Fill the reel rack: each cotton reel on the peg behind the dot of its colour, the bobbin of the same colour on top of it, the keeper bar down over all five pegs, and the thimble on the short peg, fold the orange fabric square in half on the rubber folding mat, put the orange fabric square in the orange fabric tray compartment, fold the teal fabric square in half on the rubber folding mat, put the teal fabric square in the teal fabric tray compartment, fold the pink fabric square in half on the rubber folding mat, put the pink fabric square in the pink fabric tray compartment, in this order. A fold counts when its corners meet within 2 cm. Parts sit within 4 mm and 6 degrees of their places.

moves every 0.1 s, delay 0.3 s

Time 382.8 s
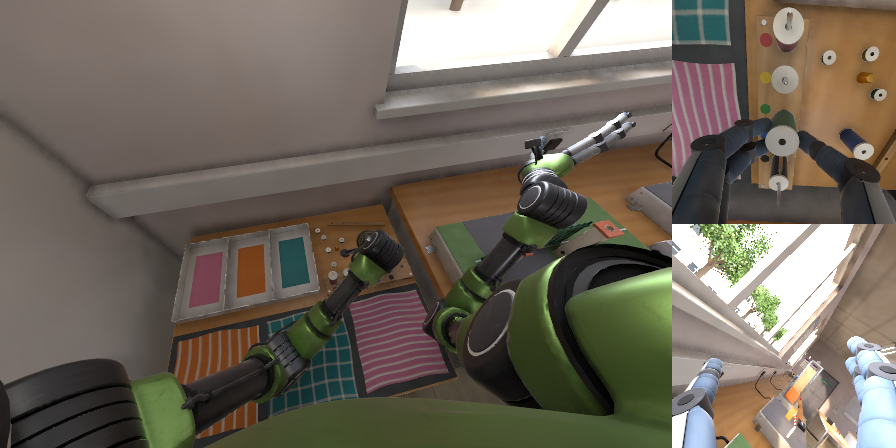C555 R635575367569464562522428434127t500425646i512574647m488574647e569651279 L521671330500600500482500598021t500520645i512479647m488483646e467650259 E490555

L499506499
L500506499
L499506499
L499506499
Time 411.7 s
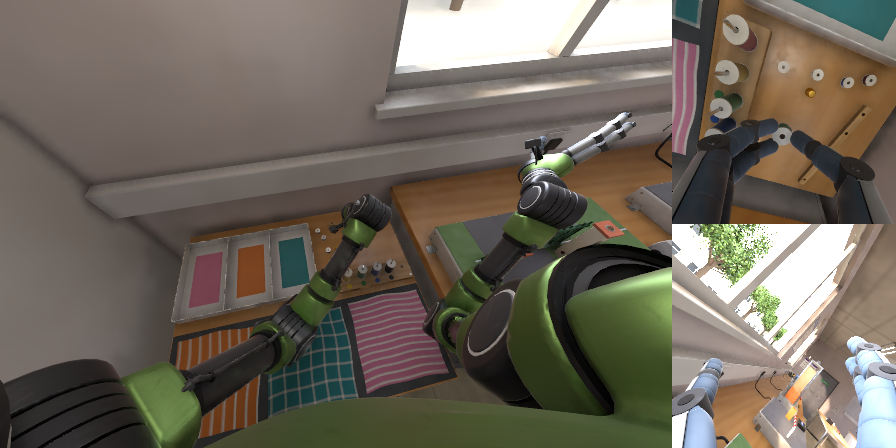C555 R635575366569464562522428434127t500425646i512574647m488574647e569651279 L512663349500600501459499591011t500515644i512486646m488488645e470645270 E490555

L510500475499511500500
L510499476499510500500
L509500477
L508500480500504500500
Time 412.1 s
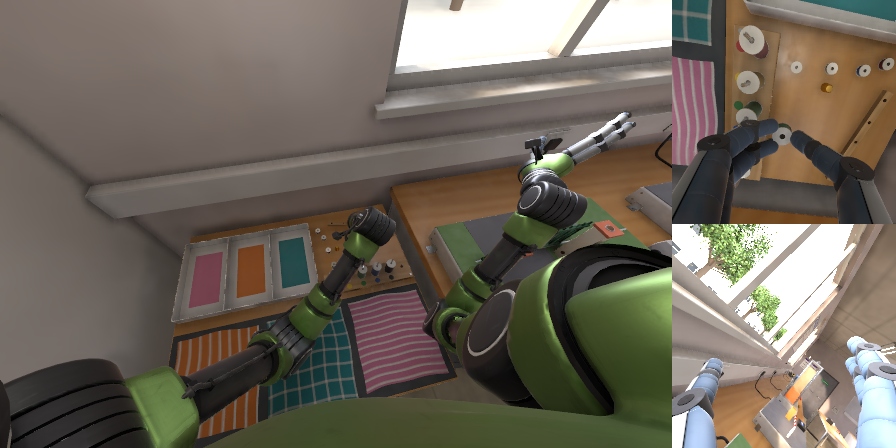C555 R635575367569464562522428434127t500425646i512574647m488574647e569651279 L516664340500600501474499597011t500515644i512486646m488488645e469647265 E490555

L507502483
L505504487
L503506491
L501506495
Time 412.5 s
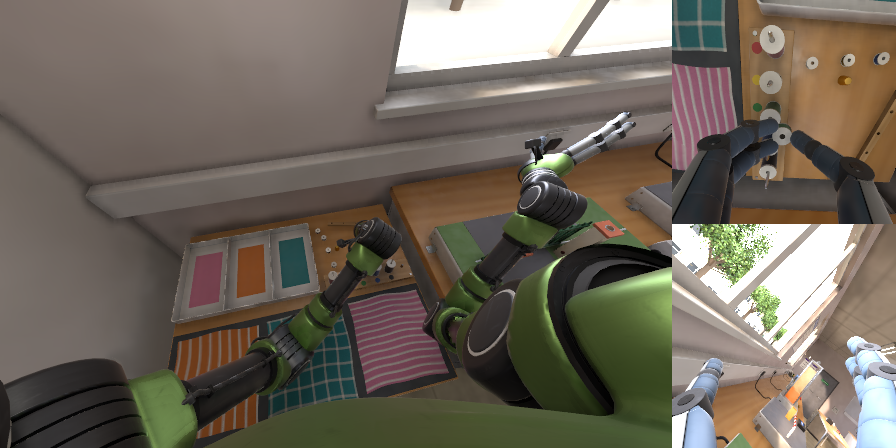C555 R635575367569464562522428434127t500425646i512574647m488574647e569651279 L519664333500600500482500598011t500515644i512486646m488488645e468648262 E490555

hold
hold
L500500499
hold
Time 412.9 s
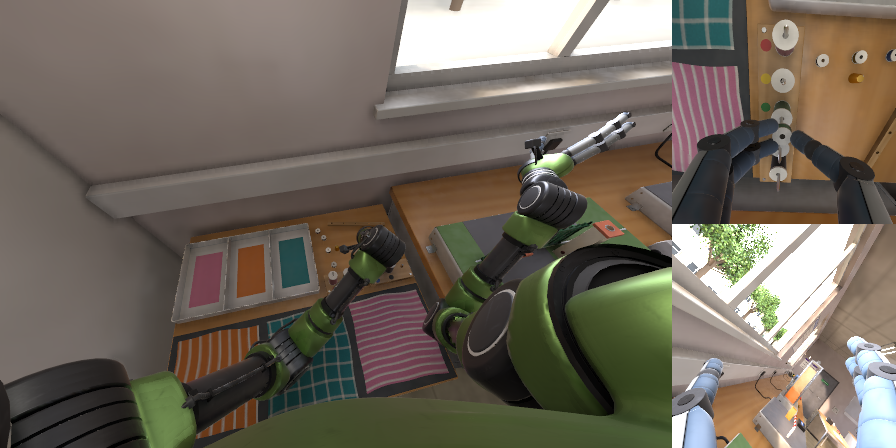C555 R635575367569464562522428434127t500425646i512574647m488574647e569651279 L521666330499600500482500598011t500515644i512486646m488488645e468649260 E490555

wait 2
L499500499
L499501499
L499504499
L499505498
L499506498
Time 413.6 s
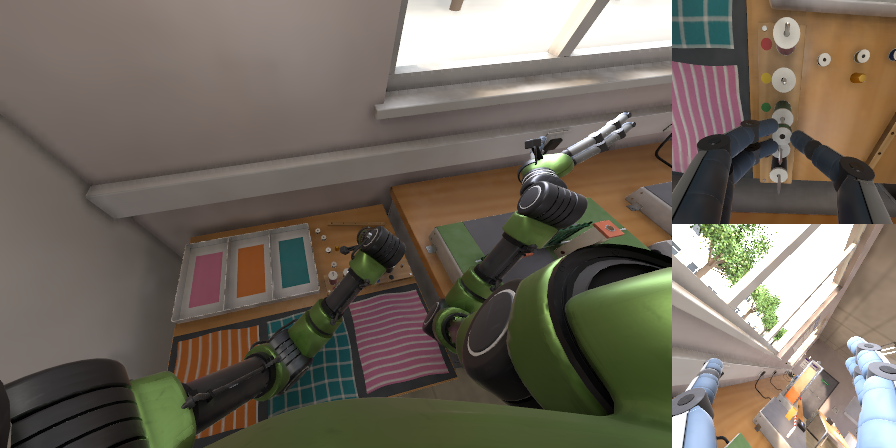C555 R635575367569464562522428434127t500425646i512574647m488574647e569651279 L521666330500600500482500598011t500515644i512486646m488488645e468649260 E490555

L499506498
L499507499
L499507499
L499507499t500495498
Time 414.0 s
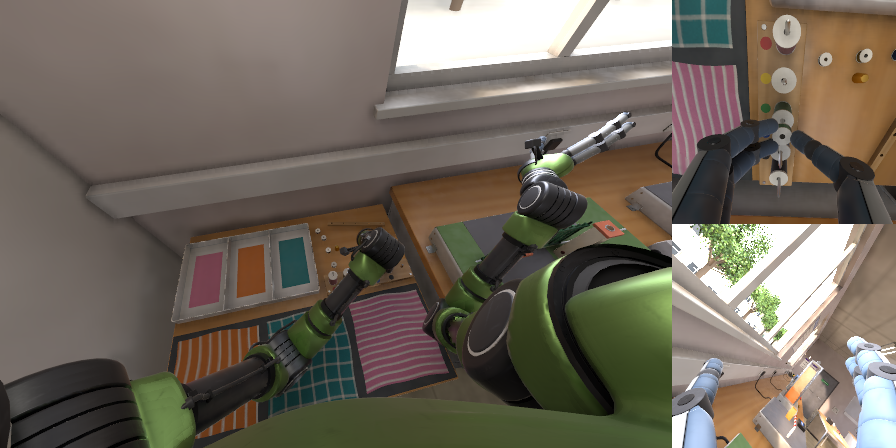C555 R635575367569464562522428434127t500425646i512574647m488574647e569651279 L521668330500600500482500598011t500515644i512486646m488488645e467650259 E490555

L499506499
L499506499
L499506499
L499506499
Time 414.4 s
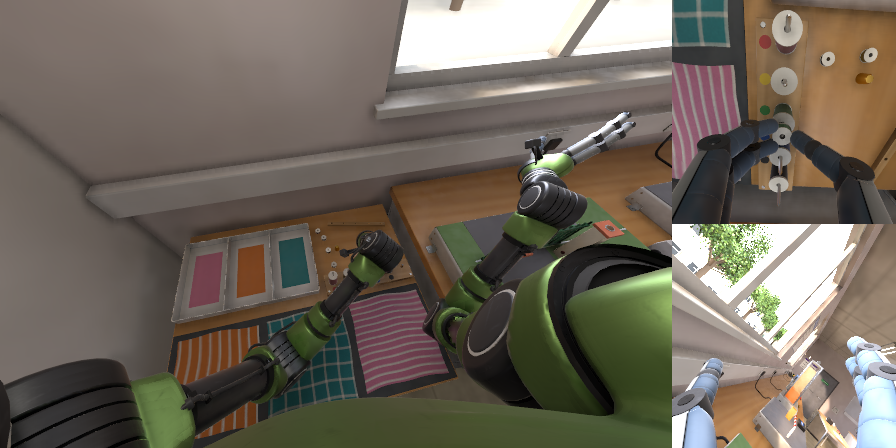C555 R635575367569464562522428434127t500425646i512574647m488574647e569651279 L521671330499600500482500598011t500515644i512485646m488488645e466650258 E490555

L500506499
L500506499
L499506499
L499506499
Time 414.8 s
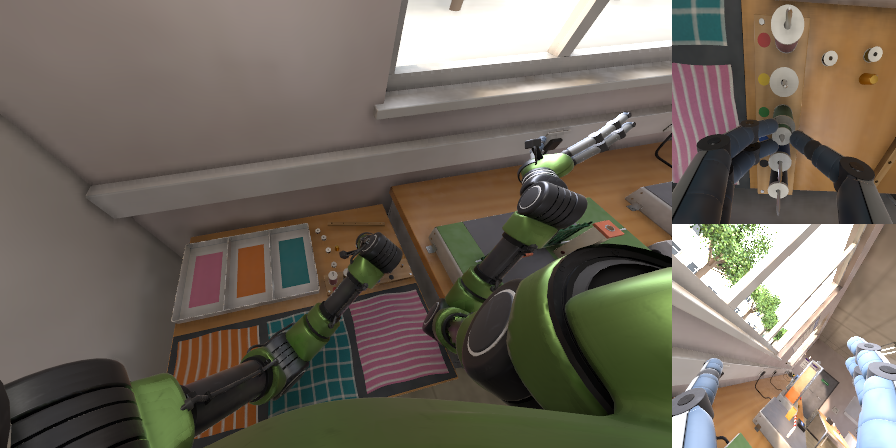C555 R635575367569464562522428434127t500425646i512574647m488574647e569651279 L521673330500600500482500598011t500515644i512485646m488487645e466650258 E490555

L499505499
hold
L499499499t500494498i500504499m500504499
hold
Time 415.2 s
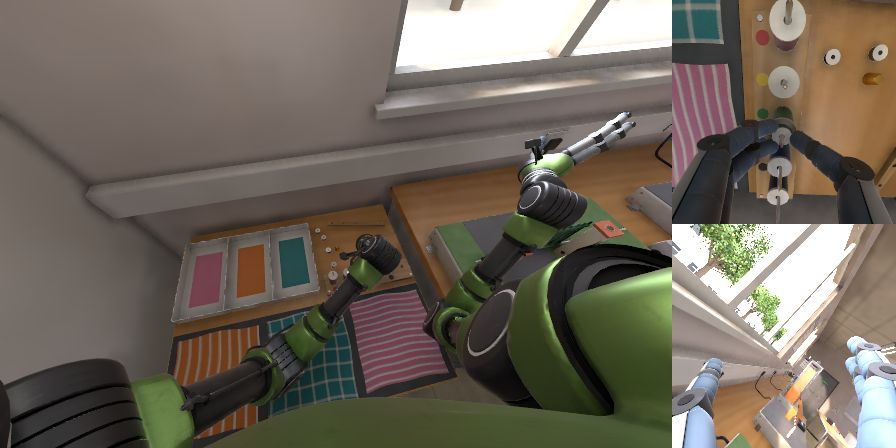C555 R635575367569464562522428434127t500425646i512574647m488574647e569651279 L521676330500600500482500598011t500515644i512485646m488488645e465651257 E490555

hold
hold
hold
hold
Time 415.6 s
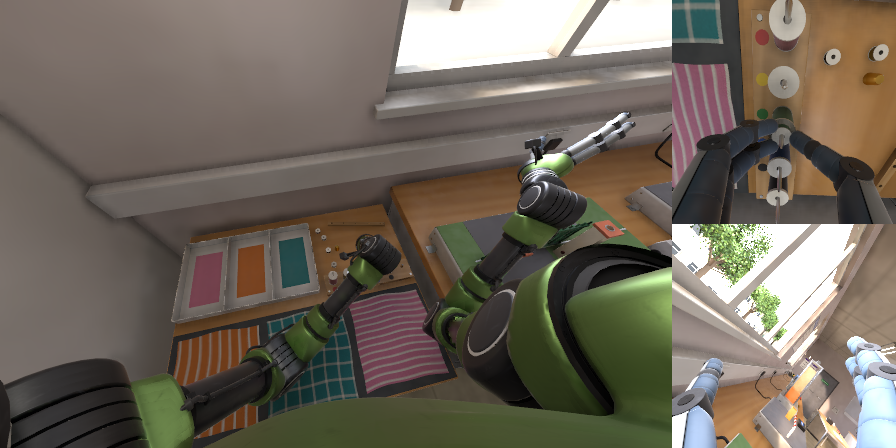C555 R636575367569464562522428434127t500425646i512574647m488574647e569651279 L521675330500600500482500598011t500514644i512485646m488487645e465651258 E490555

Lt500497499i500503499m500503499
Lt500499500i500501500m500501500
Lt500501500i500499500m500499500
Lt500502500i500497500m500497500
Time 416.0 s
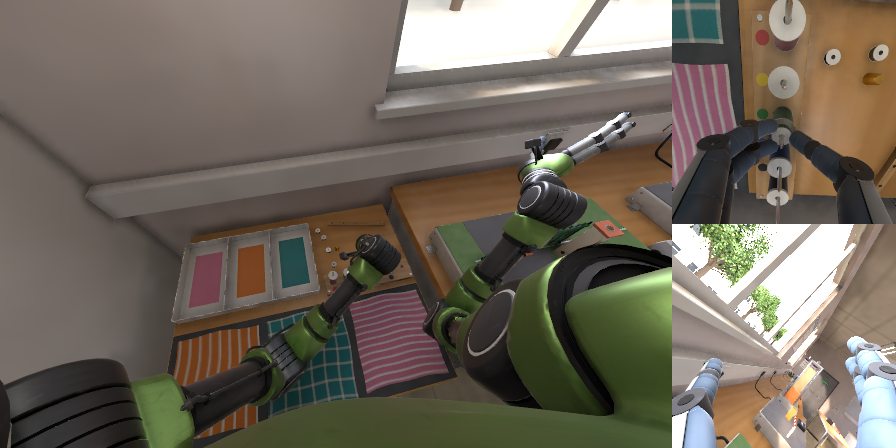C555 R635575367569464562522428434127t500425646i512574647m488574647e569651279 L521675330500600500482500598011t500514644i512485646m488487645e465651258 E490555

Lt500504500i500496500m500496500
Lt500507500i500493500m500492500
Lt500507501i500493501m500492501
hold
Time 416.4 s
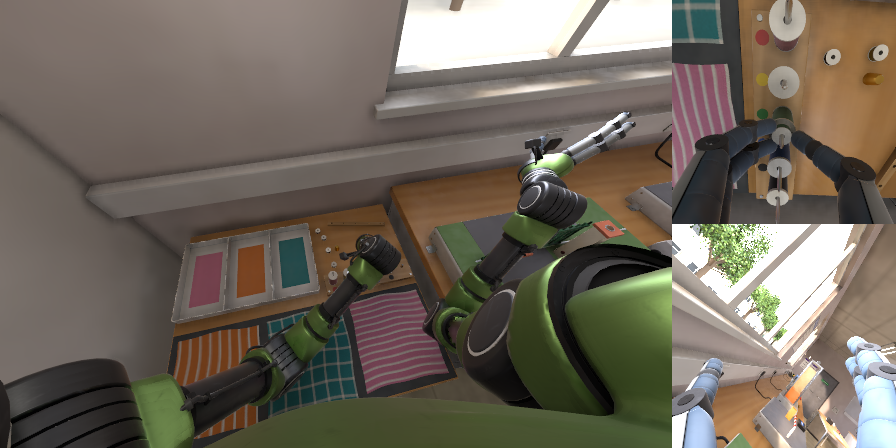C555 R635575367569464562522428434127t500425646i512574647m488574647e569651279 L521675330500600500482500598015t500516644i512483646m488485646e465651258 E490555

Lt500503501
Lm500498500
L499496499
L499487498
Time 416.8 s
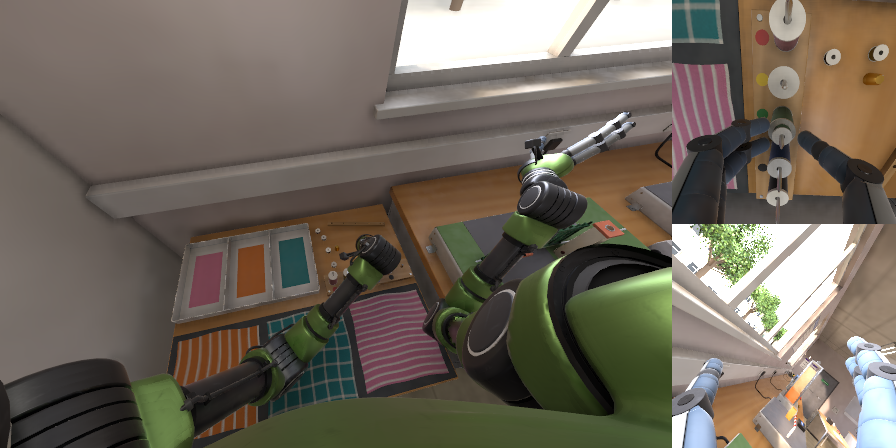C555 R635575367569464562522428434127t500425646i512574647m488574647e569651279 L521676330500600500482500598030t500524645i512476647m488477646e465651257 E490555

L499478498
L500473498
L500475498
L500484499
hold
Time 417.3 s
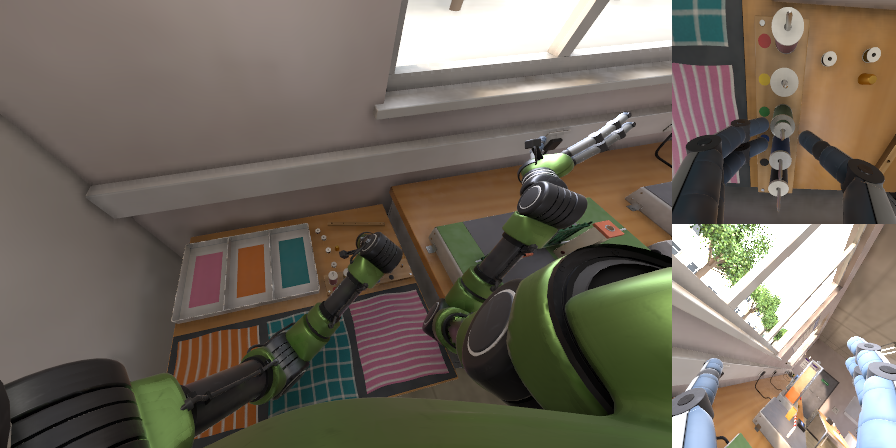C555 R635575367569464562522428434127t500425646i512574647m488574647e569651279 L521670330500600500482500598031t500524646i512476647m488476646e467650259 E490555

L499498499
hold
hold
L494500503
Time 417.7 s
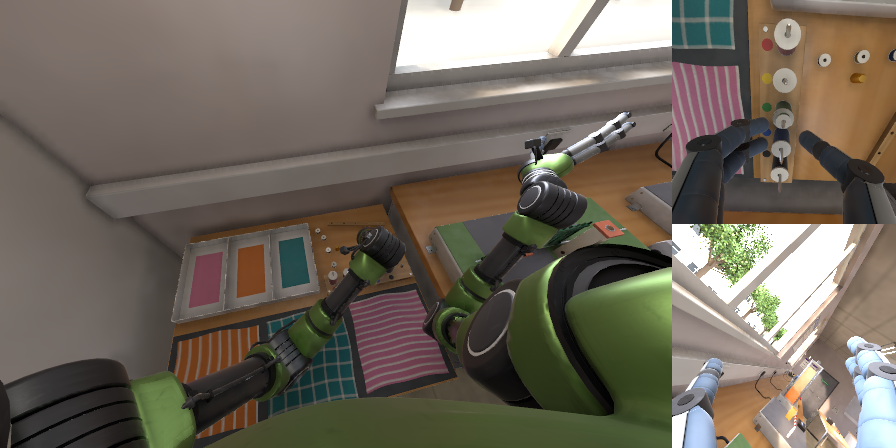C555 R635575367569464562522428434127t500425646i512574647m488574647e569651279 L521666330500600500482500598031t500524646i512476647m488476646e468649260 E490555

L488501509i500501500
L480502517
L473504523t500499500
L467505527t500499500m500501500
L464505529501499499500m500499500
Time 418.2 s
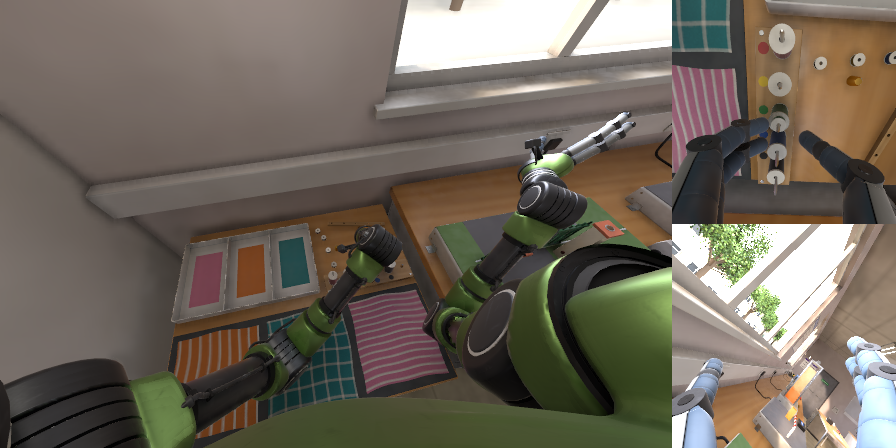C555 R635575367569464562522428434127t500425646i512574647m488574647e569651279 L519666332500600500482500598031t500524646i512476647m488476646e467649260 E490555

L464505531m500501500
L464506531501498500500i500501500m500499500
L464508531m500502500
L465512529500499500500m500499500
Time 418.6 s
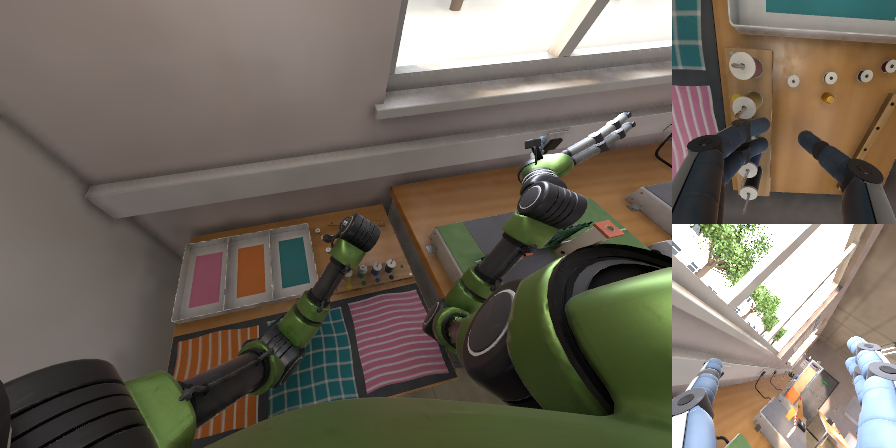C555 R635575367569464562522428434127t500425646i512574647m488574647e569651279 L507668342500600500482500598030t500523645i512477647m488476646e463650262 E490555

L470521524500499500500t500496499i500503499m500502500
L477530518t500499500i500501500
L486537510
L493539504m500499500
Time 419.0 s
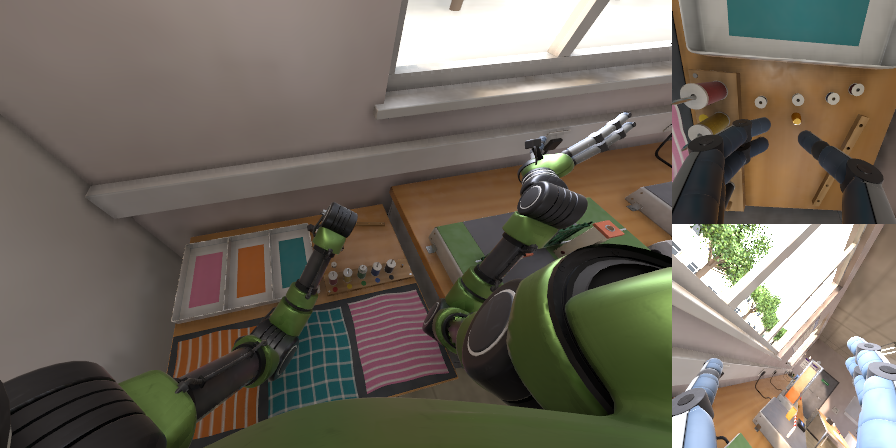C555 R635575367569464562522428434127t500425646i512574647m488574647e569651279 L495672353500600500480500598029t500523645i512478647m488477646e459649266 E490555

L498534500m500501500
L499525499
L499514499
hold
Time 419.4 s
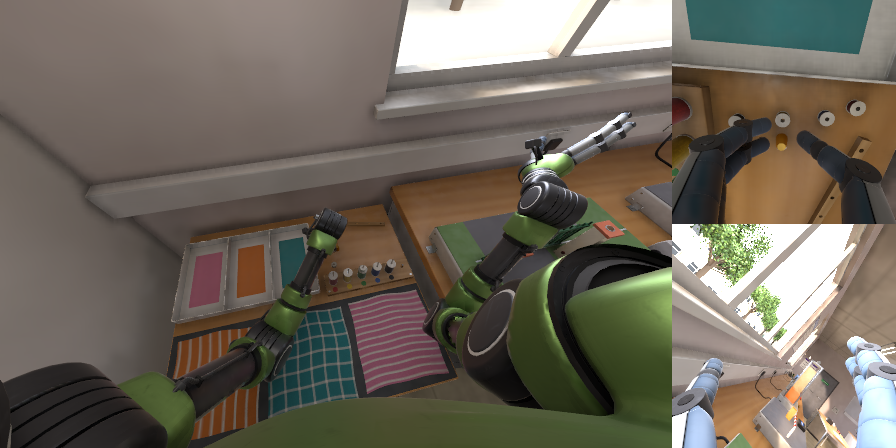C555 R636575366569464562522428434127t500425646i512574647m488574647e569651279 L491685357500600499480501598027t500522645i512479647m488478646e457650265 E490555

hold
hold
hold
L500500498
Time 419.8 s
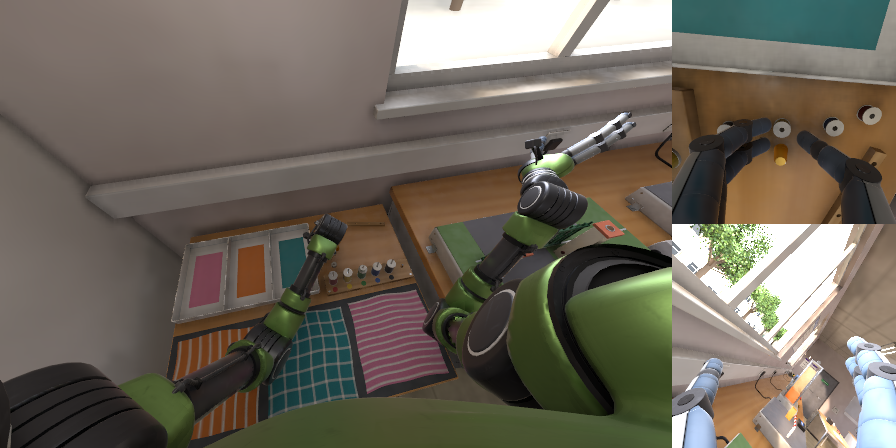C555 R636575367569464562522428434127t500425646i512574647m488574647e569651279 L490690357500600500480500598026t500522645i512479647m488479646e456651264 E490555

L500501498
L500503498
L500505499
L500505499
L499505499
L499504499
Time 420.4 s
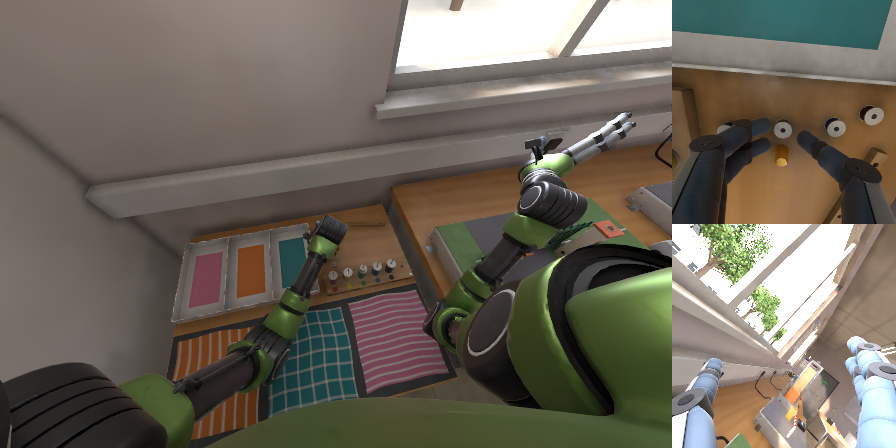C555 R636575366569464562522428434127t500425646i512574647m488574647e569651279 L491691357500600500480500598026t500522645i512479647m488479646e456651263 E490555

L499503499
hold
L499501499
L499502499
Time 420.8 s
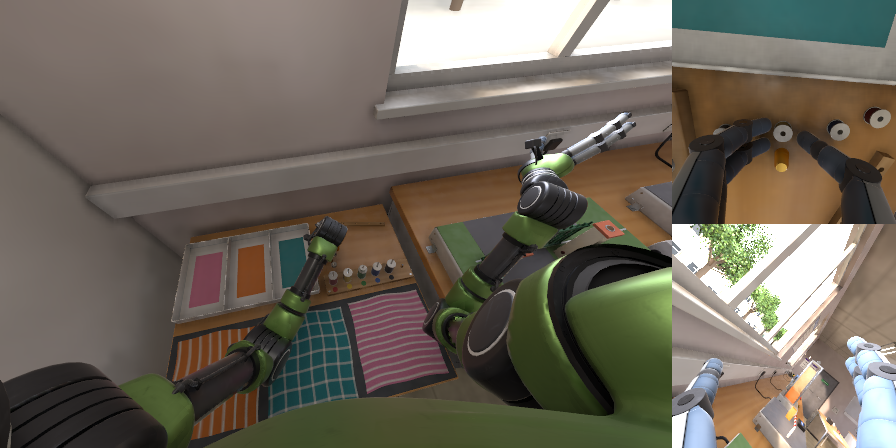C555 R636575367569464562522428434127t500425646i512574647m488574647e569651279 L491693357500600500480500598026t500522645i512479647m488479646e455651263 E490555

L499502499
hold
L500501499
L500502499
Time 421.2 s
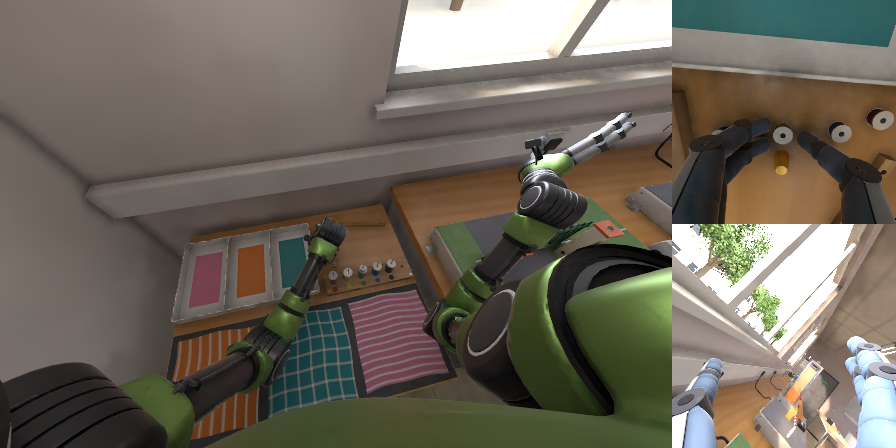C555 R636575367569464562522428434127t500425646i512574647m488574647e569651279 L491693357500600500480500598026t500522645i512479647m488479646e455651263 E490555

L499499499
hold
hold
hold
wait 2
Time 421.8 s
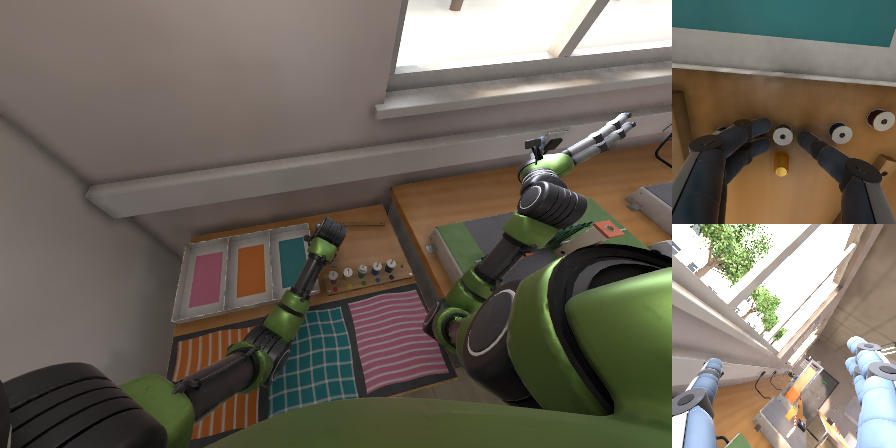C555 R636575367569464562522428434127t500425646i512574647m488574647e569651279 L491693357500600500480500598026t500522645i512479647m488479646e455651263 E490555

Lt500497500i500504500m500502500
L500500499t500497499i500502499m500501500
Lt500498500i500502500m500501500
Lt500498500i500502500m500501500
Lt500495498i500504499m500504499
Lt500491497i500507498m500507498
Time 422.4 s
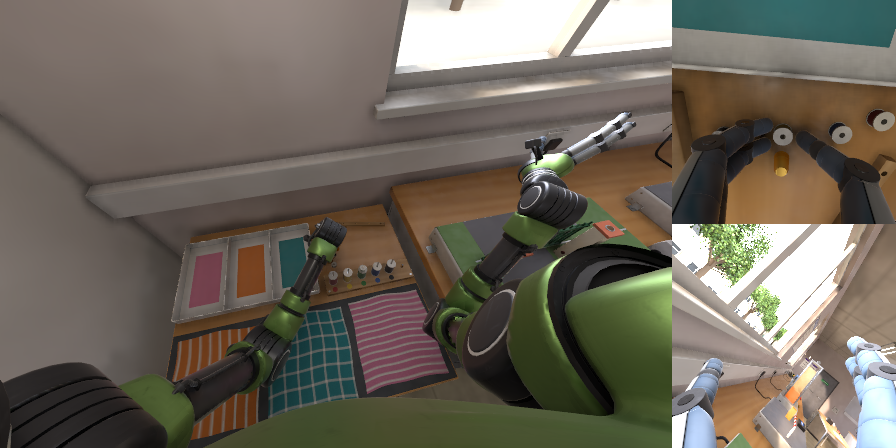C555 R636575367569464562522428434127t500425646i512574647m488574647e569651279 L491694357500600500480500598022t500520645i512481646m488480646e455651263 E490555

Lt500492497i500507498m500507498
Lt500496499i500504499m500504499
L499500499i500505499
Lt500498500i500504499m500501500
hold
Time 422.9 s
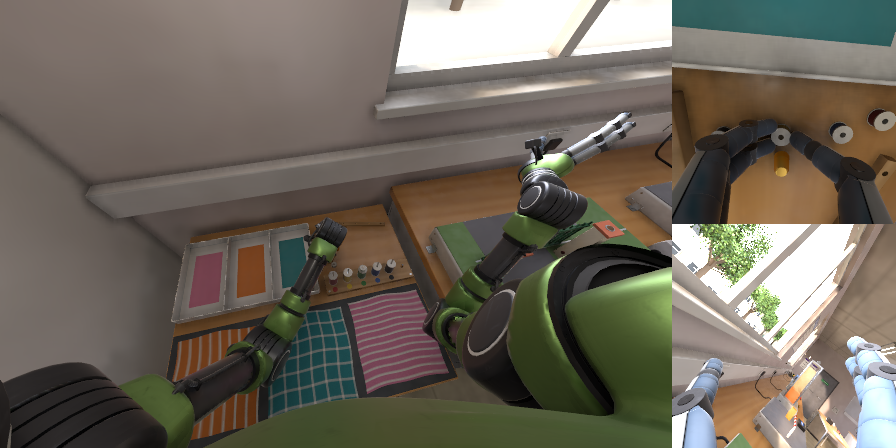C555 R636575367569464562522428434127t500425646i512574647m488574647e569651279 L491694357500600500480500598012t500514643i512485646m488485645e455651263 E490555

hold
Lt500496499
hold
Lm500502500
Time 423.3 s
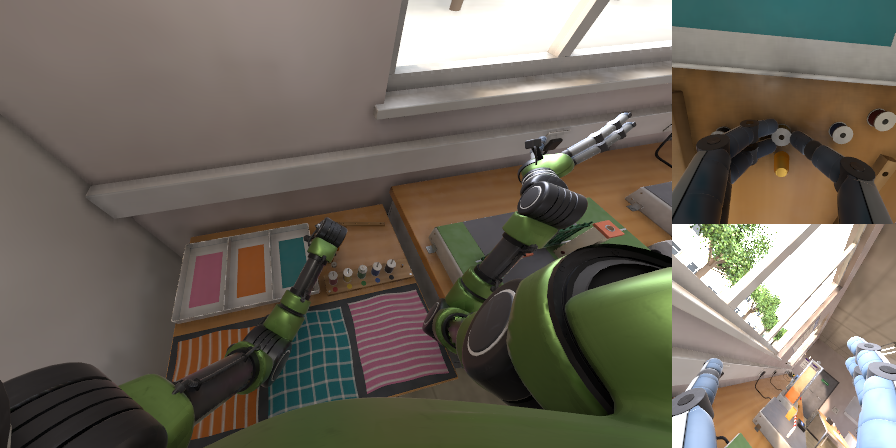C555 R636575367569464562522428434127t500425646i512574647m488574647e569651279 L491694357500600500480500598012t500515644i512485646m488485645e455651263 E490555

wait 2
L500493499i500504499
L500486499
L500476499
L499468499
L499460499
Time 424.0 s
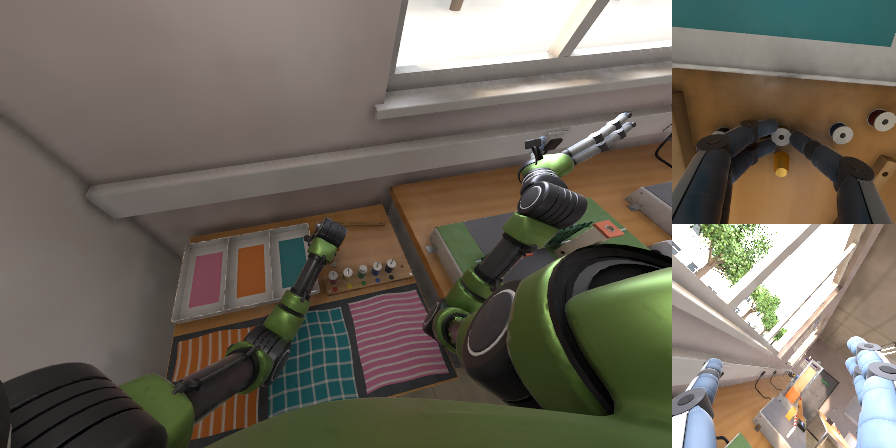C555 R636575367569464562522428434127t500425646i512574647m488574647e569651279 L491693357500600500480500598012t500514644i512485646m488485646e455651263 E490555

L500456498
L501454495500501500500
L504456491
L509463482
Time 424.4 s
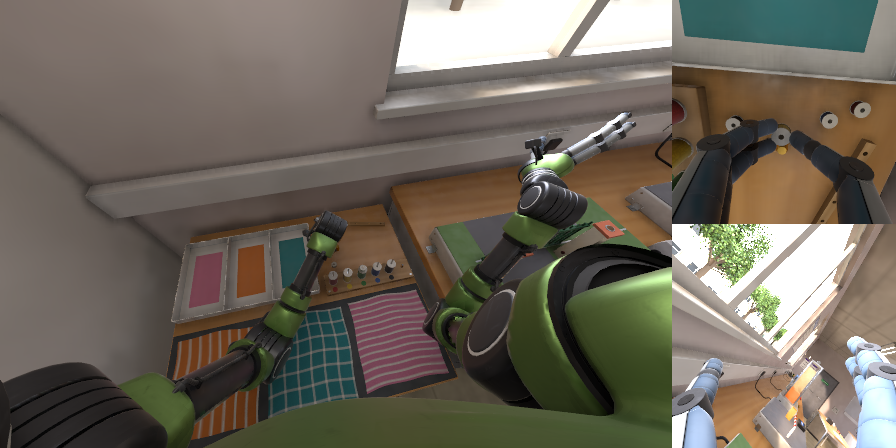C555 R636575366569464562522428434127t500425646i512574647m488574647e569651279 L491683357500600500480500598012t500514644i512485646m488485646e456651265 E490555

L515472473500501500500t500495498i500506498m500504499
L520483465t500494498
L522492460499502500500t500493498i500507498m500504499
L523498459
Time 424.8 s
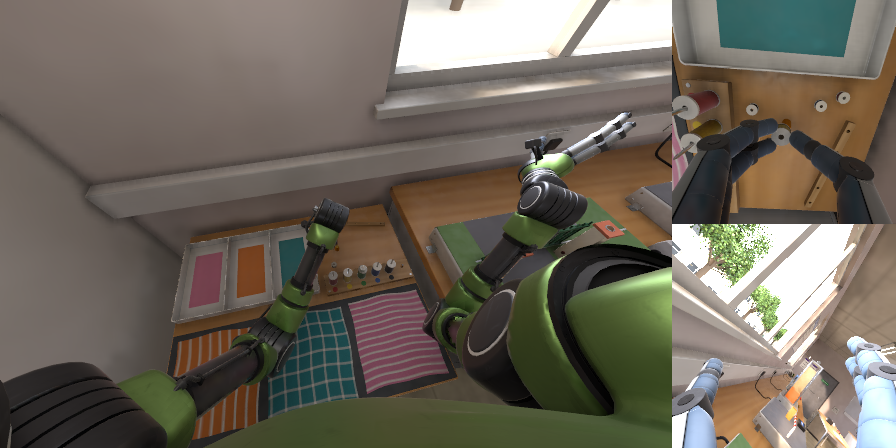C555 R636575367569464562522428434127t500425646i512574647m488574647e569651279 L492668354500600501481499598012t500514644i512485646m488485646e459649267 E490555

L523499460t500495498i500506498
L522500462t500497499i500505499m500503499
L519500466
L514504475
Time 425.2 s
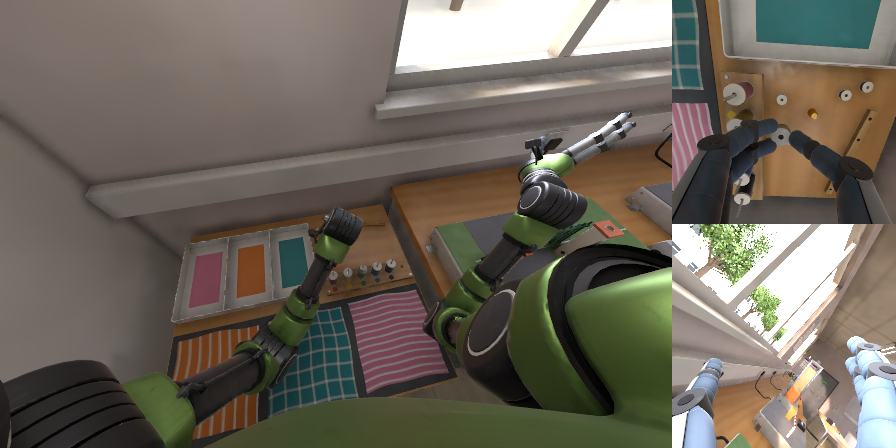C555 R635575366569464562522428434127t500425646i512574647m488574647e569651279 L501664339500600500482500598011t500513644i512485646m488486646e460651260 E490555

L508508484
L503507492
hold
hold
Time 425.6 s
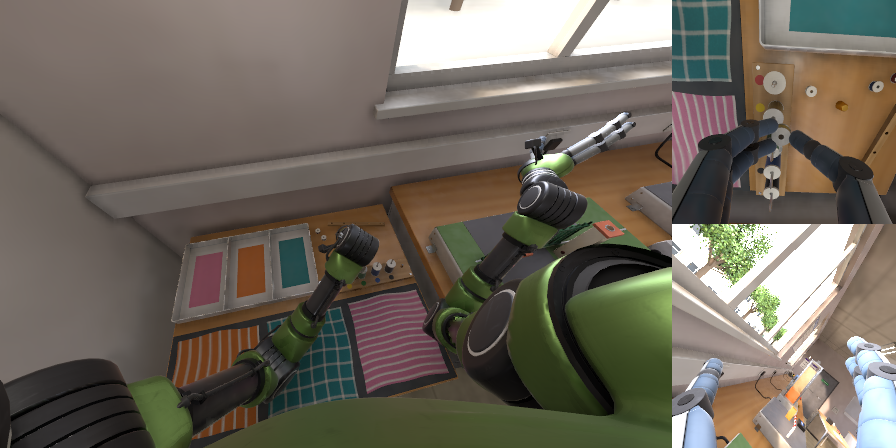C555 R635575367569464562522428434127t500425646i512574647m488574647e569651279 L508665328500600500482500598011t500514644i512485646m488486646e460652256 E490555

hold
hold
L500500498
L500502498
L500504498
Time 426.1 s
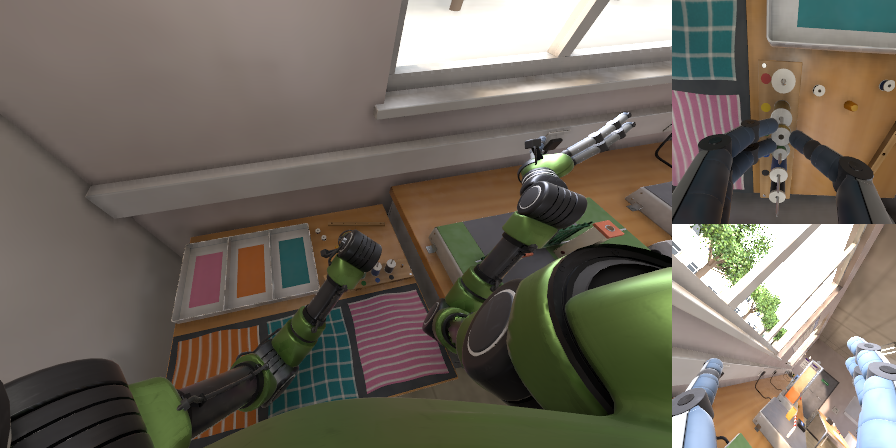C555 R636575367569464562522428434127t500425646i512574647m488574647e569651279 L508666327500600500482500598011t500514644i512485647m488486646e460653255 E490555

L500505499
L500506499
L500506499
L500506499
L499506499
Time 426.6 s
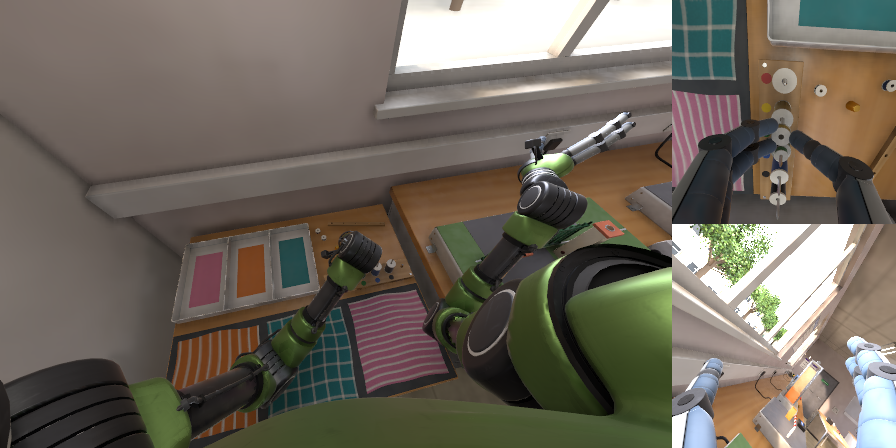C555 R635575367569464562522428434127t500425646i512574647m488574647e569651279 L508668327500600500482500598011t500514644i512485647m488486646e459653254 E490555

L499506499
L499507499
L500507499
L500507499
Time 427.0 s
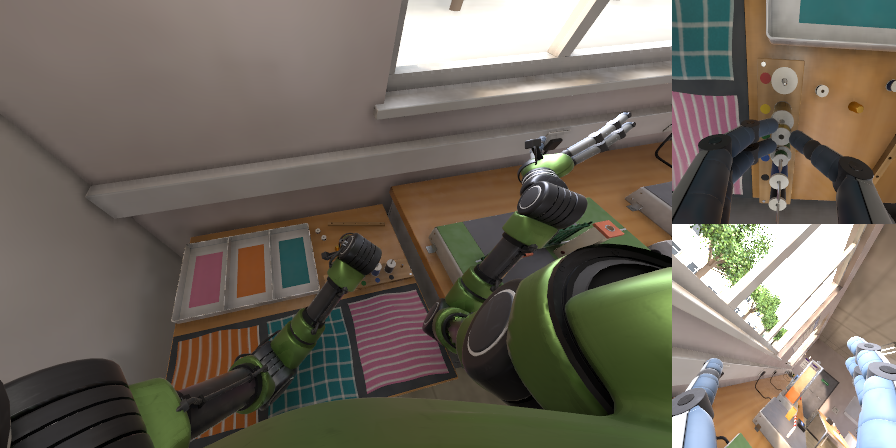C555 R635575367569464562522428434127t500425646i512574647m488574647e569651279 L508670327500600500482500598011t500514644i512485646m488486646e458653254 E490555

L500506498
L500506498
L500506498
L500507499t500494498i500506498m500503499
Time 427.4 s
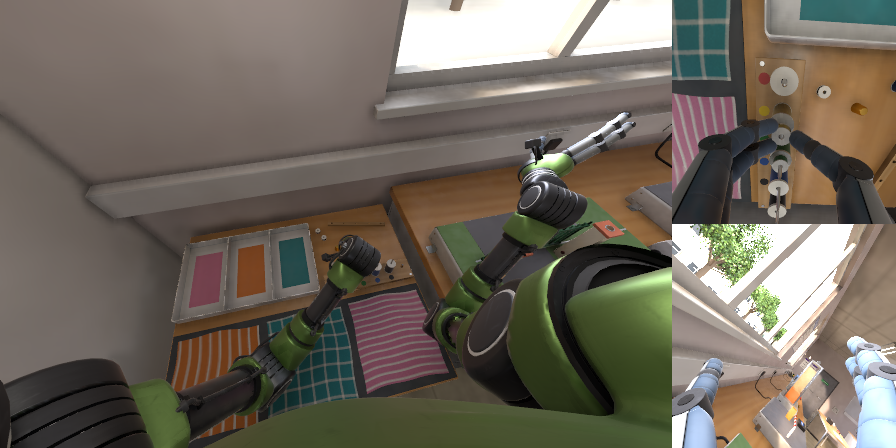C555 R635575367569464562522428434127t500425646i512574647m488574647e569651279 L508672327500600500482500598011t500514644i512485646m488486646e458653253 E490555

L500507499t500492498m500504499
L499506499t500492497i500507497
L499499499
L500499499
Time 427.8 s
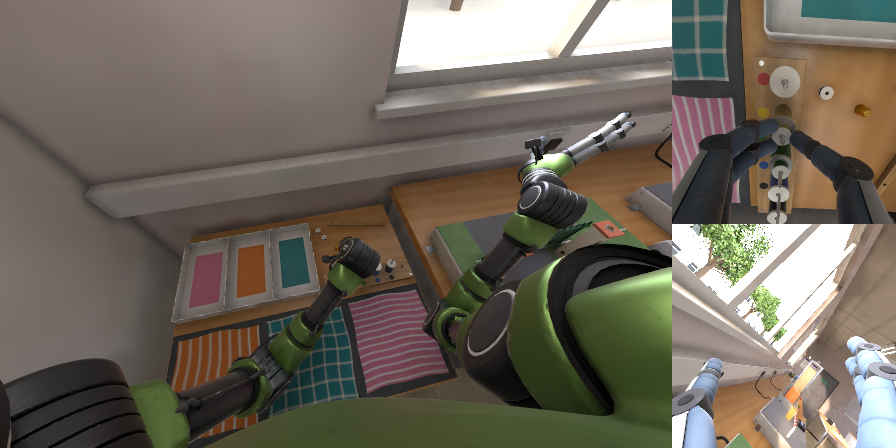C555 R636575367569464562522428434127t500425646i512574647m488574647e569651279 L509675327500600500482500598011t500514644i512486646m488486646e457654252 E490555

L500499499
hold
hold
hold
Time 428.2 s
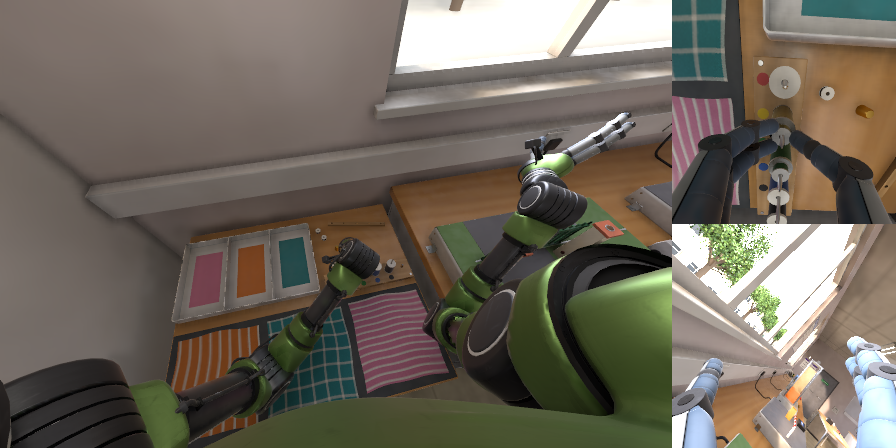C555 R636575367569464562522428434127t500425646i512574647m488574647e569651279 L509675327500600500482500598010t500514644i512486646m488487646e457654252 E490555

hold
Lt500497499i500503499m500502499
Lt500501500i500499500m500499500
Lt500502500i500498500m500498500
Lt500503500i500497500m500497500
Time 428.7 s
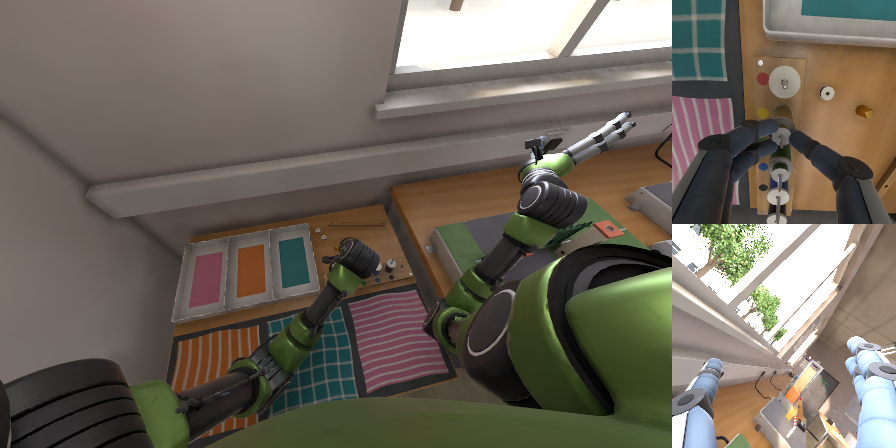C555 R636575367569464562522428434127t500425646i512574647m488574647e569651279 L509675327500600500482500598011t500514644i512486646m488486646e457654252 E490555

Lt500503500i500496500m500496500
Lt500507500i500493500m500493500
Lm500493501
Lt500505501
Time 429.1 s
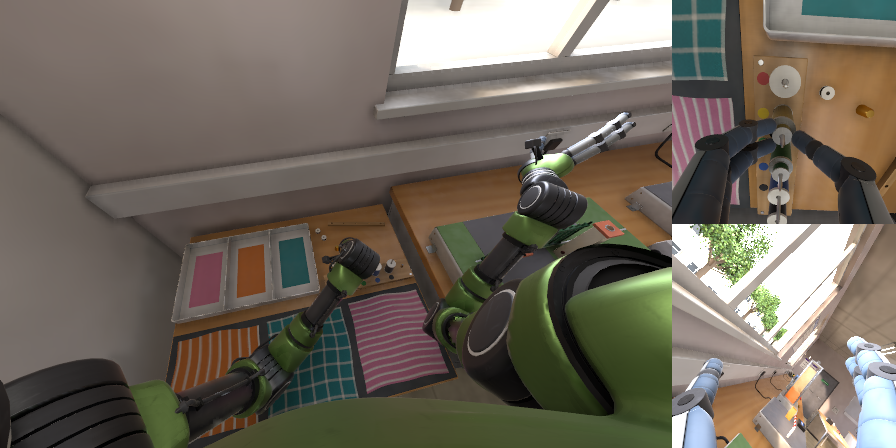C555 R636575367569464562522428434127t500425646i512574647m488574647e569651279 L509675327500600500482500598017t500517645i512483646m488484646e457654252 E490555

Lt500503501
hold
L499494499m500499500
L499485499
L499477499
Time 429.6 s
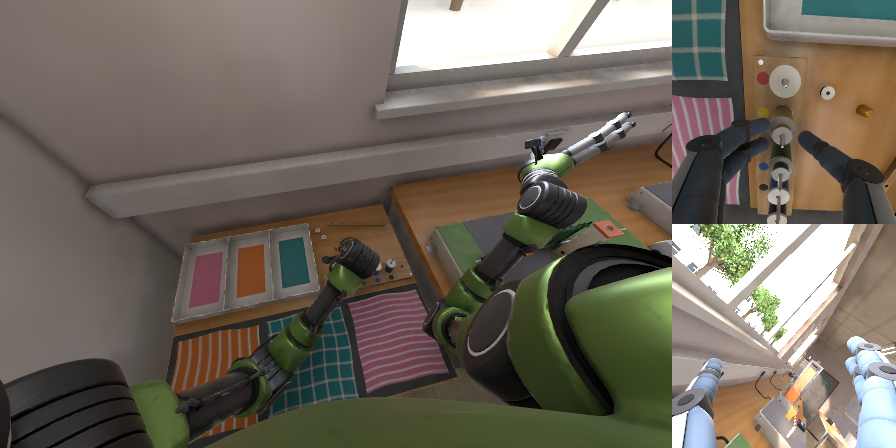C555 R635575367569464562522428434127t500425646i512574647m488574647e569651279 L509675327500600500482500598030t500524645i512477646m488477647e457654252 E490555

L499474499
L499479498
hold
hold
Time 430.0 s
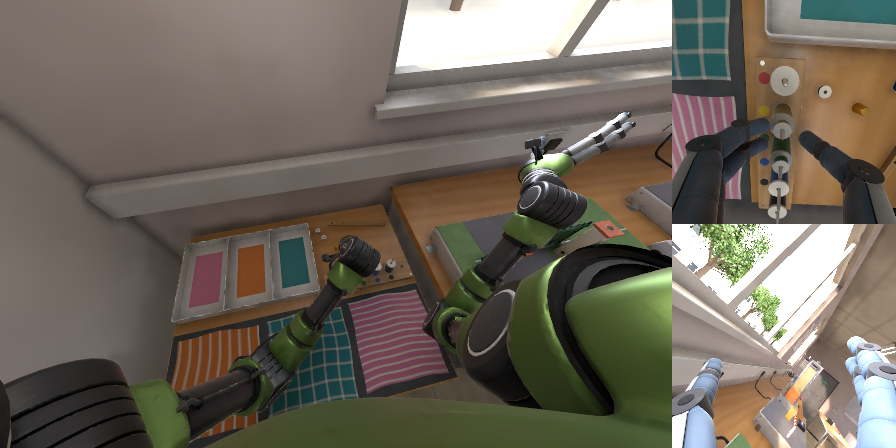C555 R635575367569464562522428434127t500425646i512574647m488574647e569651279 L509671327500600500482500598031t500525646i512477646m488476647e458653253 E490555

hold
L499499500
L496499506
L493499513
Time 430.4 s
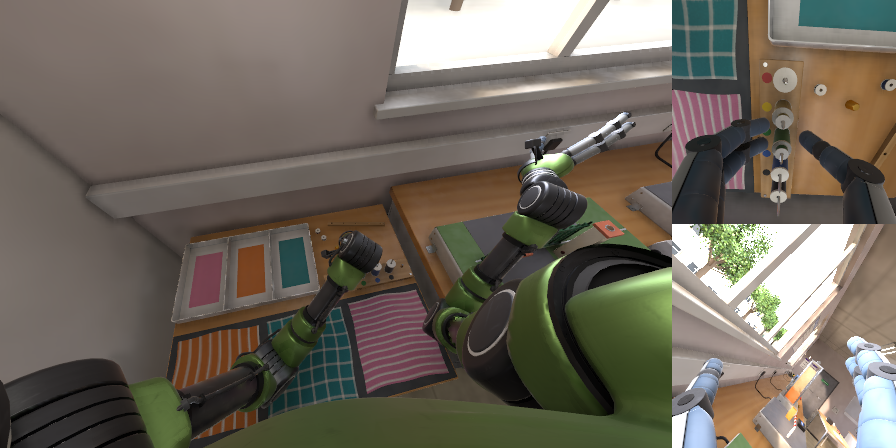C555 R635575367569464562522428434127t500425646i512574647m488574647e569651279 L508666327500600500482500598031t500525646i512477646m488476647e460653255 E490555

L488500524500501500500
L484501533501503500500t500499500
L480503540501505499500m500501500
L478507542501506500500
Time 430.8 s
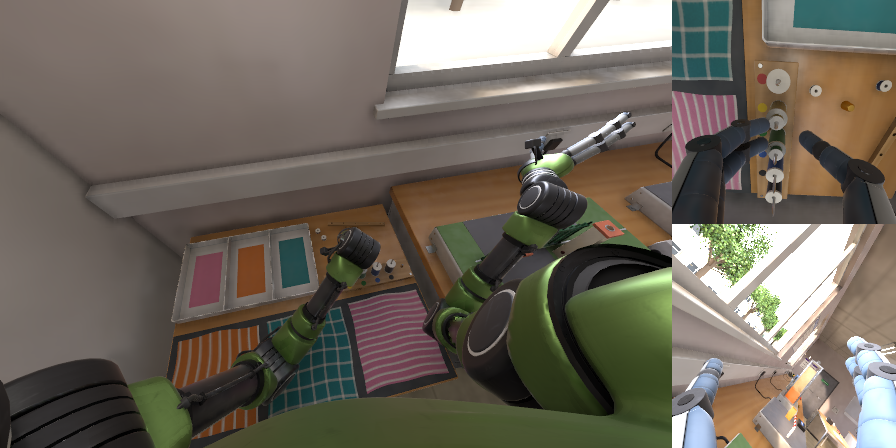C555 R635575367569464562522428434127t500425646i512574647m488574647e569651279 L507666331500600500483500598031t500525646i512477646m488476647e460652257 E490555

L477511543501507500500i500501501
L477515542501508500500i500499501
L477517541501508500500t500496499i500502500m500503500
L476518540501508500500t500499500i500501500m500501500
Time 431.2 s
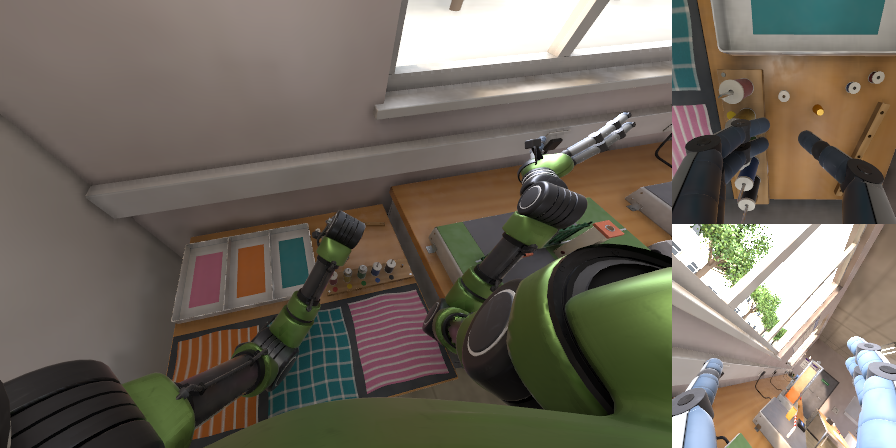C555 R635575367569464562522428434127t500425646i512574647m488574647e569651279 L499669346500600500490500599030t500524646i512477646m488477646e459650263 E490555

L477519539501507500500
L478522538501506499500i500501500
L481527532
L486532524
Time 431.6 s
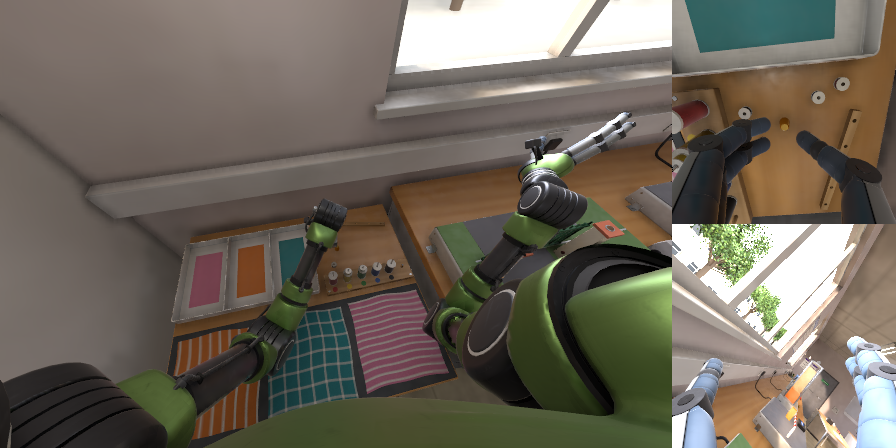C555 R635575367569464562522428434127t500425646i512574647m488574647e569651279 L492674359500600500498500600027t500522645i512478647m488479646e458649268 E490555

L491530514
L496524506
L499514502
hold
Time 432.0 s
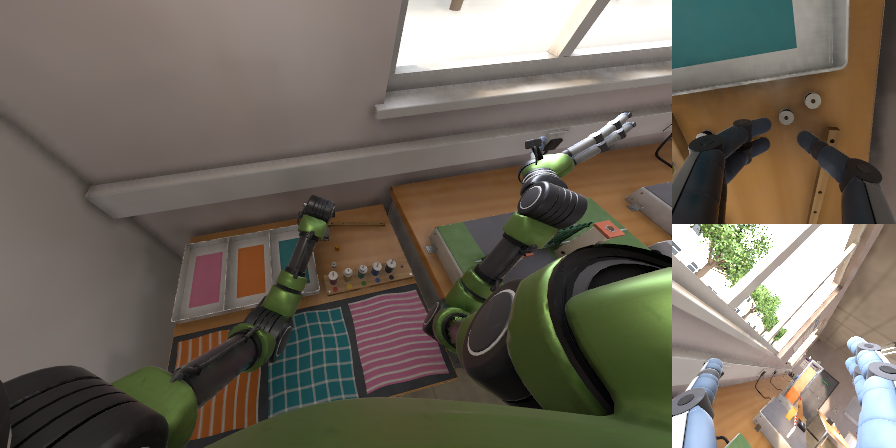C555 R637575367568464563523428435127t500425646i512574647m488574647e572651278 L488685370500600500501500600027t500522645i512478647m488478647e459646272 E490555

hold
hold
L499499498
L498501497
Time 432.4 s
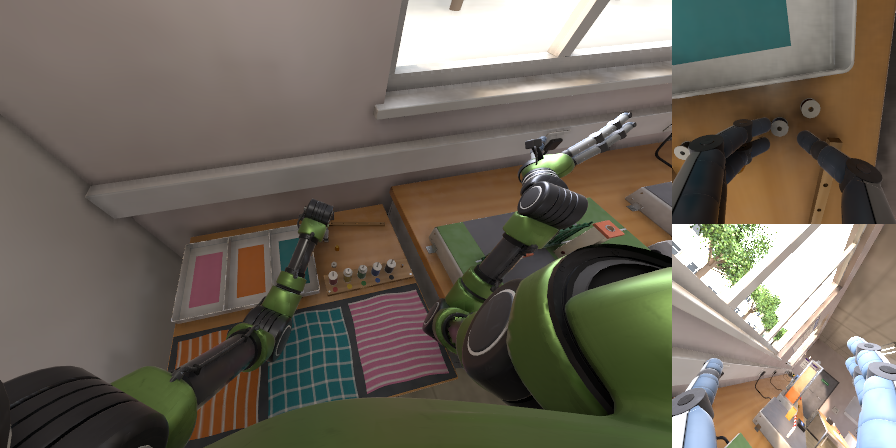C555 R636575366569464562522428434127t500425646i512574647m488574647e569651279 L486690372501600500502500600027t500522645i512478647m488478647e455647274 E490555

L498502495
L498504496
L499505497
L499505499
L500505499
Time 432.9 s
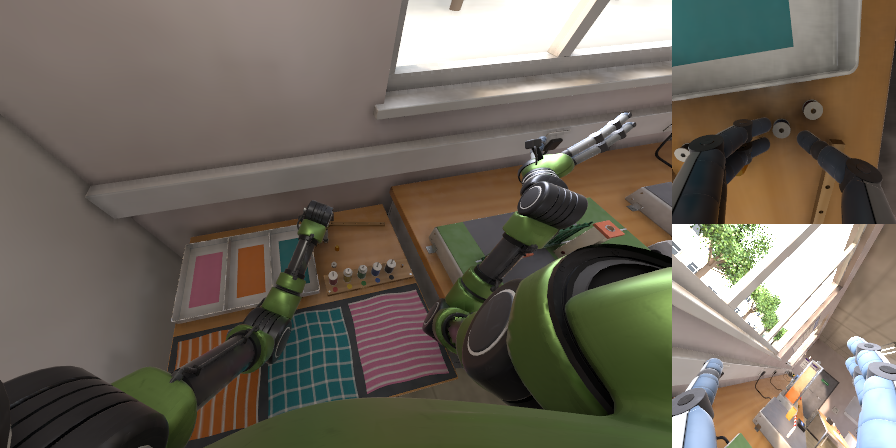C555 R636575366569464562522428434127t500425646i512574647m488574647e569651279 L486690371501600500502500600027t500522645i512478647m488478647e455647273 E490555

L499503499
L499502499
L499502499
hold
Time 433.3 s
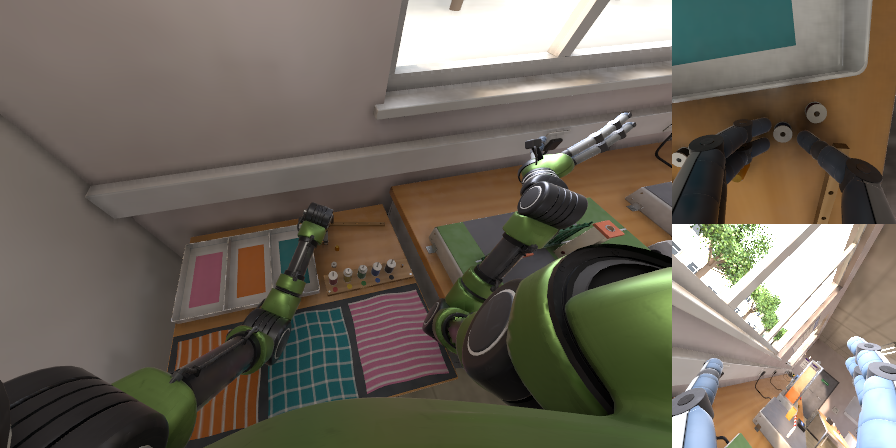C555 R636575366569464562522428434127t500425646i512574647m488574647e569651279 L486692371501600500502500600027t500522645i512478647m488478647e455648272 E490555

L500501499
L500501499
L499502499
L499502499
